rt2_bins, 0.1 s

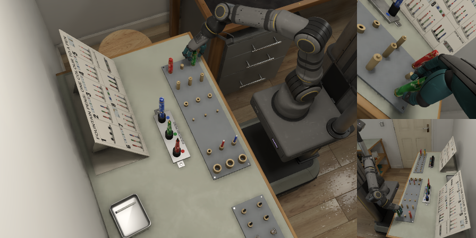R 360 -271 914, 1 -1 -100, 100 0 1, 26, tips 13 20 104, 17 58 106, 3 59 106. Base. Camera 776 476 2148, -19 -39 -90, -92 38 3

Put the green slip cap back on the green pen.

0 128 128 128 128 128 128 206 128 130 128 128 127 128 128 127 128 128 128 128
